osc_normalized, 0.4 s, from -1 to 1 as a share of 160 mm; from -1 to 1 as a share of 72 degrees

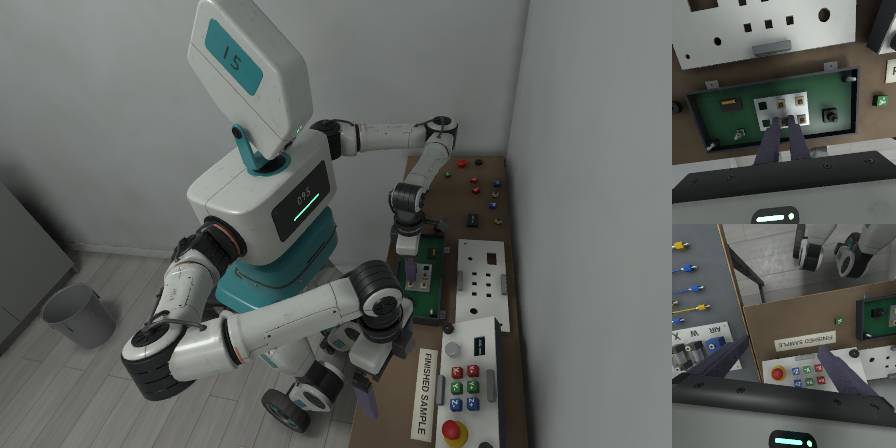R 466 -230 170, 0 0 -100, 0 100 0, 128. L 353 110 36, 0 0 -100, 31 -95 0, 15. Base. Camera 664 -516 868, -48 57 -67, 84 53 -16

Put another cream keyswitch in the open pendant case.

[0.000, 0.000, 0.000, 0.000, 0.000, 0.000, -1.00, 0.000, 0.000, 0.000, 0.000, 0.000, 0.000, 0.54, 0.000, 0.000, 0.000]
